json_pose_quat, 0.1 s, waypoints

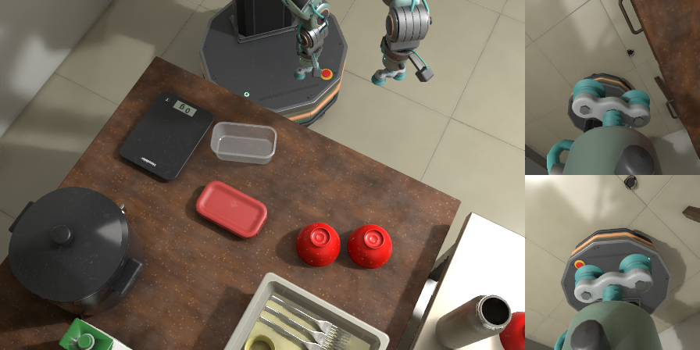R 383 -16 647, 0 0 -100, 17 -99 0, 40. L 630 79 944, 0 0 -100, 0 -100 0, 40. Camera 1239 -387 2043, -38 10 -92, 28 96 -1
{"right": {"position": [0.383, -0.016, 0.647], "rotation": [0.002, -0.997, -0.083, 0.001], "gripper": 0.040}, "left": {"position": [0.630, 0.079, 0.944], "rotation": [0.000, -1.000, 0.000, 0.000], "gripper": 0.040}}

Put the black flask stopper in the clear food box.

{"right": {"position": [0.407, -0.016, 0.607], "rotation": [0.001, -0.996, -0.084, 0.000]}, "left": {"position": [0.630, 0.078, 0.944]}}
